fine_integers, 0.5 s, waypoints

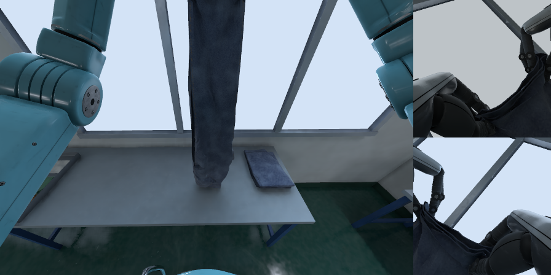R 651 -90 1018, 61 40 -69, 63 29 72, 0, tips 13 37 126, 21 50 126, 5 52 126. L 654 42 1016, 61 -40 -69, -63 29 -72, 0, tips 14 -39 124, 23 -52 126, 3 -48 124. Base. Head 0 40. Camera 96 0 949, 77 0 -64, 0 -100 0
65104,-8966,101800,13499,22330,10134,0,1311,3666,12583,2136,4987,12552,477,5164,12639,65360,4190,101628,-13530,22348,-10082,0,1428,-3926,12407,2260,-5199,12612,292,-4832,12432,0,0,0,-4,6985

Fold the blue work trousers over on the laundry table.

65049,-9051,102541,13495,22315,10138,0,1898,7196,11001,1875,2901,11529,501,3959,12027,65227,4114,102441,-13504,22335,-10091,0,1860,-6793,11089,1839,-2998,11515,463,-4134,12026,13,-1,0,4,6985
